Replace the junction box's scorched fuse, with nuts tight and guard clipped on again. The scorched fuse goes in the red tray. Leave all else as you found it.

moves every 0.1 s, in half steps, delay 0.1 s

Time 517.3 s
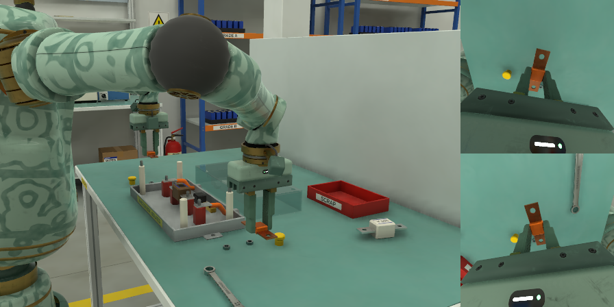C513 R513581445501600500411501454025e489500382 L436580594500600499589500546025e366518611

R498554499e511514515 L501556498
R500546500e508514510 L501550498
R500532500e506514510 L501534498
R500516500e503506505 L501516498
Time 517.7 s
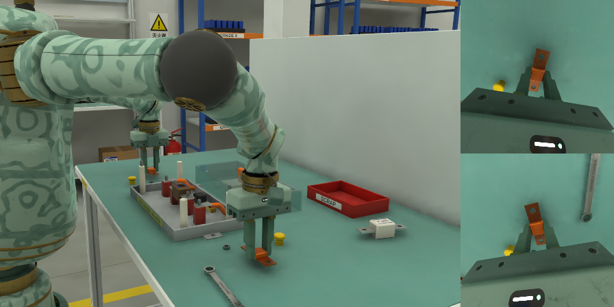C513 R513593445501600500411501454025e491504385 L436593593500600499589500546025e367524610

L499506498
hold
hold
R500500500500500500514 L500498500500500500514
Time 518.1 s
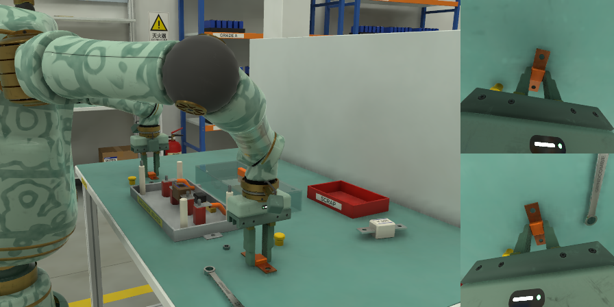C513 R513595445501600500411501454025e491505386 L436595593501600499589500546025e367525609

R500500500500500500513 L500498500500500500513
hold
hold
L498496499
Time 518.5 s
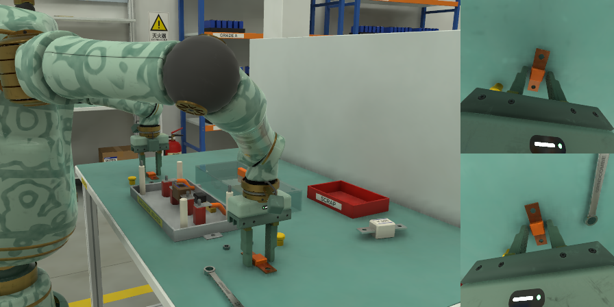C513 R513595445501600500411501454038e491505386 L436595593501600499589500546038e367525609

R500492500 L498474499
R498484501 L501446498
R496474499e491502485 L503416497
R497464497 L505396489499500502516
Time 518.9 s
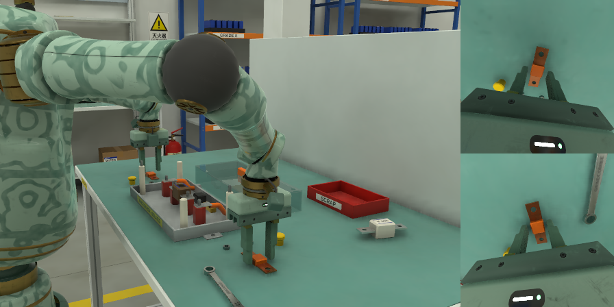C513 R513594445501600500411501454038e491504386 L436589593501600500589499546038e367522610

R499454498 L514396462
R500448500 L523412436
R499446502 L535448414
R499442502 L545482398
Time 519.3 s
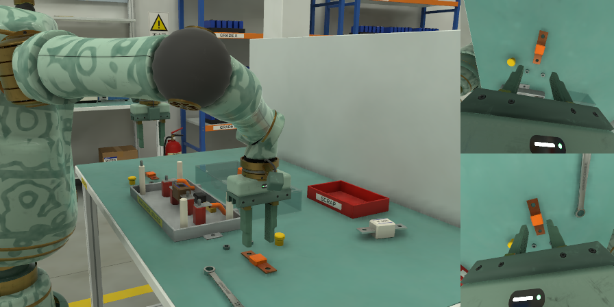C513 R513582445501600500411501454038e488502382 L440566583501600500589500546054e376515611

R498442501 L552498389500500500500
R491444502500500500504 L551500385
R487446503 L549500385
R482448506 L548500386
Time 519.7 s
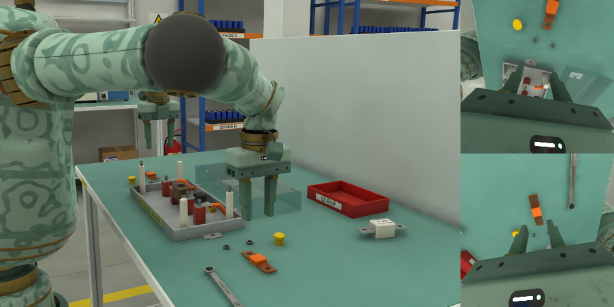C513 R512570445501600500411502454042e486498379 L451565559500600500589500546054e400515605

R480452507 L548500388
R480458507 L548500388e596504434
R480468505 L548500388e590506424
R484476504 L545504392e580504422
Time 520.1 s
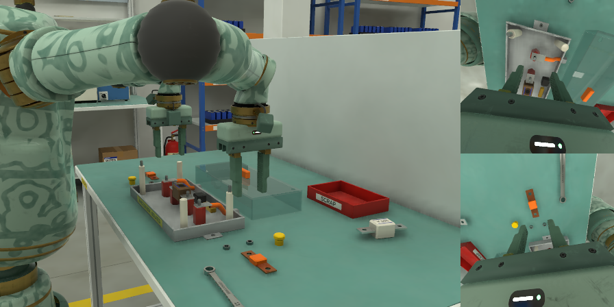C513 R508560447502600500411502454042e485494379 L462566534500600500589500546054e422515590

R489484503 L538514411e561512431
R491490504 L527526435
R493492502 L513536464
R494494500 L503536488
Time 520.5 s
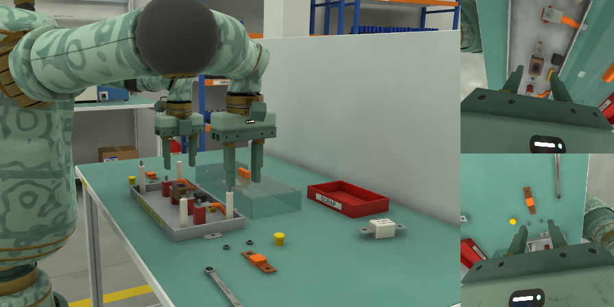C513 R506557447501600500411501454042e485494379 L468569517500600500589500546054e431517579

R496496501 L498526499
R498496499 L498512501
R498498499 L498504501
hold
